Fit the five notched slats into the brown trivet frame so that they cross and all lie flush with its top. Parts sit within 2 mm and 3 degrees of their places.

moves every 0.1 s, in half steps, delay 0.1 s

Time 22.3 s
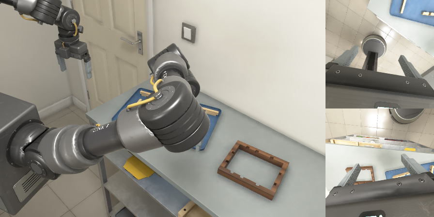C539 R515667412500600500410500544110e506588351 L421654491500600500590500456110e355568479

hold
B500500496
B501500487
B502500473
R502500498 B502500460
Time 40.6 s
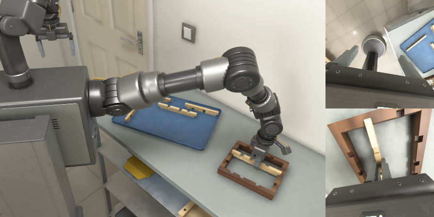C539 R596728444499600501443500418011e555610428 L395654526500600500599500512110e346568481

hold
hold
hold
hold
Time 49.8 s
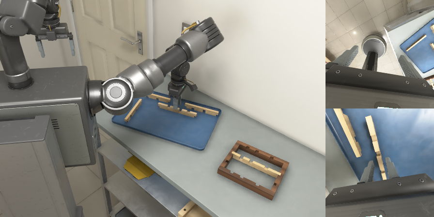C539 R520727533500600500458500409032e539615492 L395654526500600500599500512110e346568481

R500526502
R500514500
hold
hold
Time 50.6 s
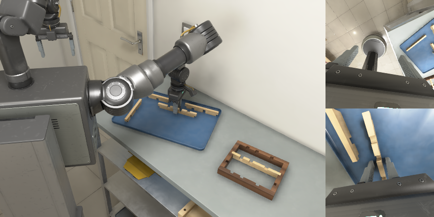C539 R521733533500600500458500409025e539619494 L395654526500600500599500512110e346568481

hold
hold
hold
hold
R500480500
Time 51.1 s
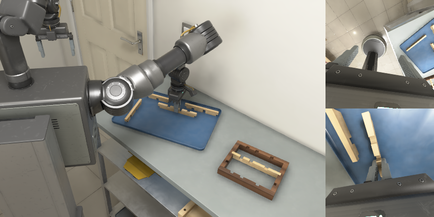C539 R521733534500600500458500409011e539619494 L395654526500600500599500512110e346568481

R500458500
R502432498500496500500
R508422488498490500500
R516440472498478500500
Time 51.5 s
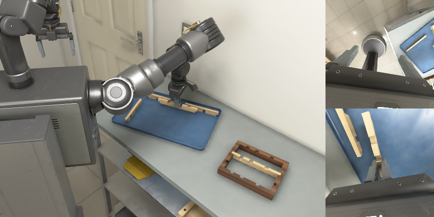C539 R521723533500600501460501408011e540614491 L395654526500600500599500512110e346568481

R526468460500468500500
R533488452500460500500
R534494452500458500500
R533496452498458500500
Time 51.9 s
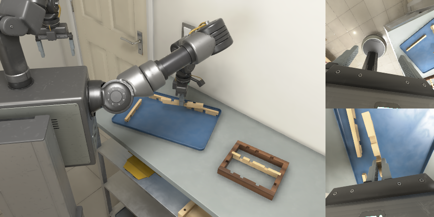C539 R526717525500600501482501402011e545611480 L395654526500600500599500512110e346568481

R528496451500460500500
R530494450500460498500
R530496450500460498500
R533496452500458498500
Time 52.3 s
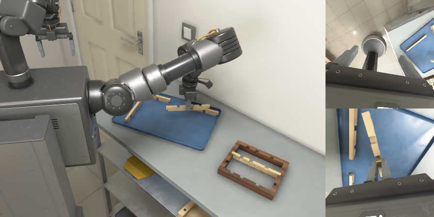C539 R532716516500600501510501401011e551613469 L395654526500600500599500512110e346568481

R530496450500458500500
R528496451498460500500
R528496451498460500500
R529498453500460500500
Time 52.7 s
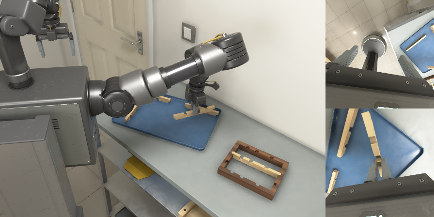C539 R539716506499600500538500407011e554612458 L395654526500600500599500512110e346568481

R531498452500460500500
R531498452500458500500
R531498454500458500500
R531498454500460500500
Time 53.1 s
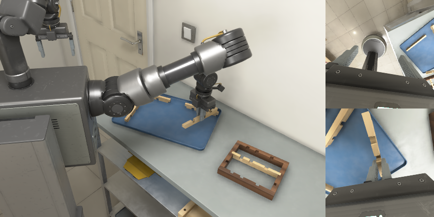C539 R545715497499600500563501422011e553606451 L395654526500600500599500512110e346568481

R531498454500460500500
R531498452500458500500
R531498452500458500500
R530498450500460500500
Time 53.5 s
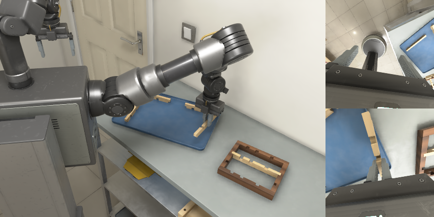C539 R551715487499600500582501443011e551601446 L395654526500600500599500512110e346568481

R530496450500460498500
R528498451500460500500
R529500453500458500500
R531500452500460500500
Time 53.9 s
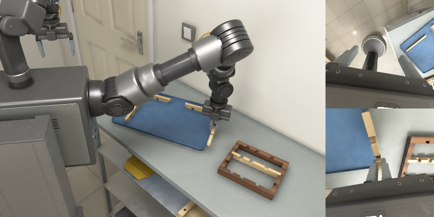C539 R557715478499600500595501468011e549596441 L395654526500600500599500512110e346568481

R532498450500458500500
R530498450500460500500
R531498452502458500500
R531500452502460500500
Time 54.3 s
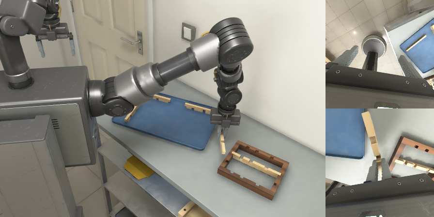C539 R563715468499600500600501496011e548593437 L395654526500600500599500512110e346568481

R532502450500458500500
R532502450500458500500
R531500452500460500500
R531500452500460500500
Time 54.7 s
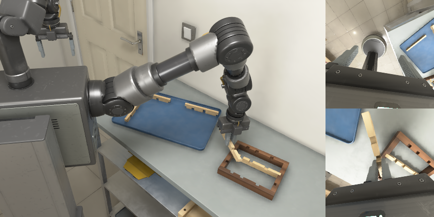C539 R570715458499600500597501525011e547592434 L395654526500600500599500512110e346568481

R531500452500460498500
R531504452500458500500
R531506452500458500500
R533508452500458500500
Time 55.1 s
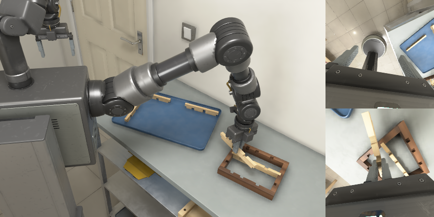C539 R576716449499600500586501551011e547592432 L395654526500600500599500512110e346568481

R534508452500460498500
R534514452500460500500
R536522449500460500500
R533526456500468500500
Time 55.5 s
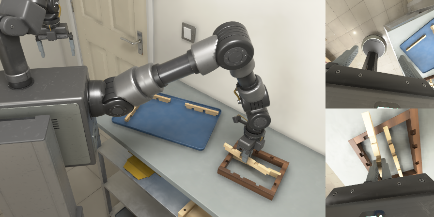C539 R583718439499600500568501573011e548594431 L395654526500600500599500512110e346568481

R523524466500478500500
R513512483500488498500
R505504493
hold
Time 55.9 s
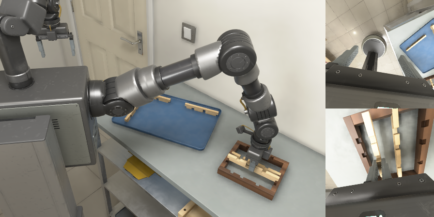C539 R587722434500600500557500582011e551599431 L395654526500600500599500512110e346568481

R498498500500500500500
hold
R498502500
R498508498
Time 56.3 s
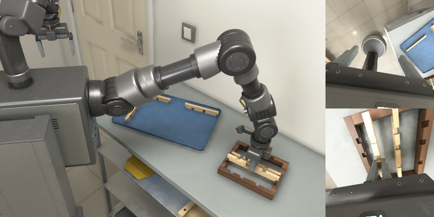C539 R587722434500600500557500582011e551599431 L395654526500600500599500512110e346568481

R494512501500500502500
R494514501
R494514501
R498514500
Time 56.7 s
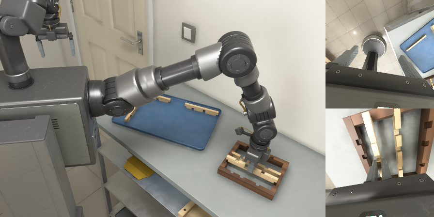C539 R586725434499600500557501582011e551600431 L395654526500600500599500512110e346568481

R498512500
R498508498
R498504498
R500502498
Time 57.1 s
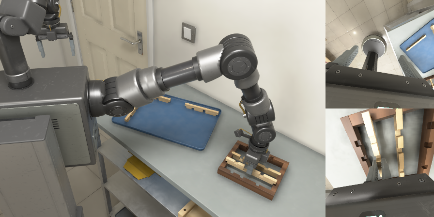C539 R586727434499600500557501582011e552602432 L395654526500600500599500512110e346568481

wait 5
R500498498
hold
hold
hold
R500500498
hold
R500504498
R500504500
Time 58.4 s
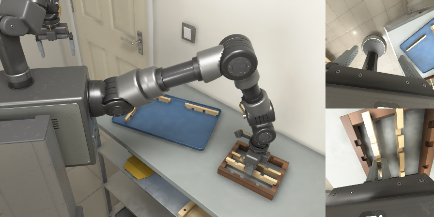C539 R586727433499600500557501582011e552603432 L395654526500600500599500512110e346568481

R500506500
R500506500
R498506500
R498506500
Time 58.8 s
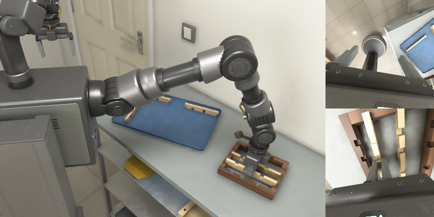C539 R586728433499600500557501582011e553604432 L395654526500600500599500512110e346568481

R500508500
R500510500
R500510500
R500510500
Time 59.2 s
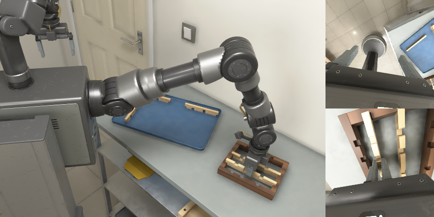C539 R586729433498600501557501582011e553605432 L395654526500600500599500512110e346568481

R500510500
R500510500
R500510500
R500500500500500498500
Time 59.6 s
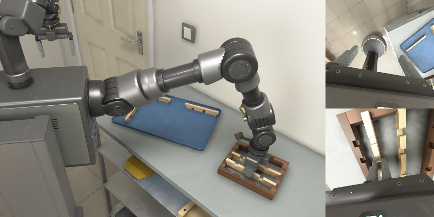C539 R586730433498600501557501582011e554605432 L394654526500600500599500512110e346568481

hold
hold
hold
hold
